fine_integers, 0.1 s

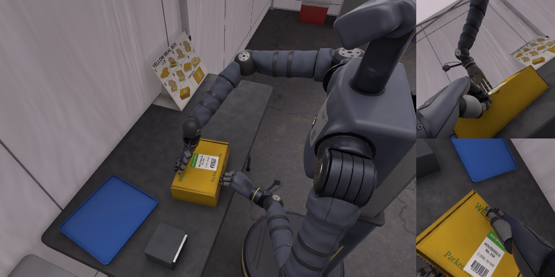R 511 13 860, -50 -15 -85, 83 20 -52, 30, tips 56 104 74, 27 145 95, 4 153 102, -18 144 98, -40 123 85. L 388 14 833, 78 -22 -58, -57 15 -81, 0, tips 14 -48 122, 21 -53 126, 4 -50 125, -12 -47 120, -27 -53 109. Base. Camera 218 621 1759, 25 -63 -73, -94 -34 -3
51104,1338,86026,-17000,-21742,6330,3024,5556,10378,7410,2692,14471,9504,415,15333,10186,-1777,14447,9754,-3997,12304,8538,38791,1449,83262,-14546,19036,-9849,0,1448,-4757,12245,2148,-5346,12604,404,-4984,12483,-1174,-4716,11993,-2740,-5279,10924,0,0,0

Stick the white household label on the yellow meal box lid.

50788,1355,85902,-16891,-21747,6418,2691,5627,10341,7404,2792,13771,10304,421,15334,10183,-1797,14465,9692,-4004,12307,8545,38919,1426,83221,-14531,19065,-9872,2,1741,-6138,11624,1996,-4049,12073,419,-4580,12321,-1228,-5095,12158,-2746,-5273,10925,-11,1,2
